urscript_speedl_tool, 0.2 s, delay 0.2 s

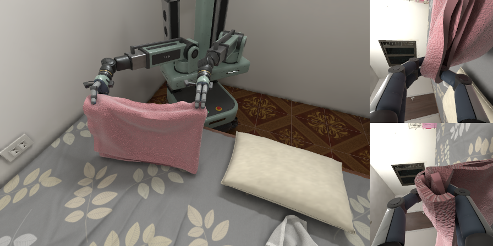R -347 481 555, 4 11 -99, -1 99 11, 8, tips 0 -16 146, 12 8 147, -12 12 147. L 65 487 546, -15 23 -96, 3 97 22, 5, tips 0 7 144, 12 -13 147, -12 -16 148. Camera 775, 1 73 69, 100 -1 0

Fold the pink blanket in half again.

speedl(in_tool([-0.020, -0.171, 0.128, 0.06, 0.08, -0.03]), a=5) # right
rq_move(255) # right
set_thumb([0.000, 0.000, 0.000]) # right
set_index([0.000, 0.000, 0.000]) # right
set_middle([0.000, 0.000, 0.000]) # right
speedl(in_tool([-0.033, -0.185, 0.114, 0.17, -0.03, 0.03]), a=5) # left
rq_move(255) # left
set_thumb([0.000, 0.000, 0.000]) # left
set_index([0.000, 0.000, 0.000]) # left
set_middle([0.000, 0.000, 0.000]) # left
